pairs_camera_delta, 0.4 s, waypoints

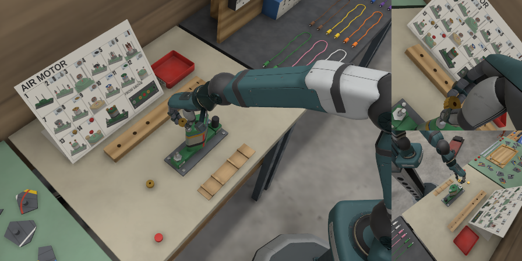R -40 -25 964, -2 56 83, -82 -48 30, 17, tips 15 29 124, 21 60 125, 4 61 126. Base. Camera 964, 0 -58 -82

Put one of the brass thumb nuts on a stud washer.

position x=+16 y=+1 z=+11 rotation rx=+0.0 ry=+1.0 rz=+0.7 grip=-14 thumb thumb_x=+1 thumb_y=+11 thumb_z=-3 index index_x=+0 index_y=-5 index_z=-1 middle middle_x=+0 middle_y=-6 middle_z=-2 | base forward=+0 left=+0 turn_left=+0.0
